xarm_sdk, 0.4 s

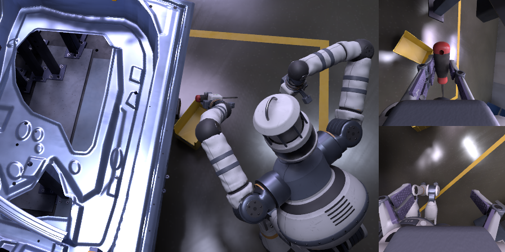R 323 -169 712, -1 0 -100, 0 -100 0, 120. L 625 -10 479, 66 -16 -74, 56 -55 62, 31. Camera -116 551 2283, 35 -21 -91, -61 -79 -5
right.set_servo_cartesian([323.1, -169.0, 712.1, -179.9, 0.4, -0.1])
right.set_gripper_position(850)
left.set_servo_cartesian([625.0, -10.1, 478.9, 140.0, -15.8, 58.5])
left.set_gripper_position(219)

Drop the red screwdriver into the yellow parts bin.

right.set_servo_cartesian([323.5, -169.1, 675.5, -179.9, 0.6, 0.0])
left.set_servo_cartesian([625.9, -9.7, 442.7, 139.9, -15.8, 58.6])
left.set_gripper_position(0)
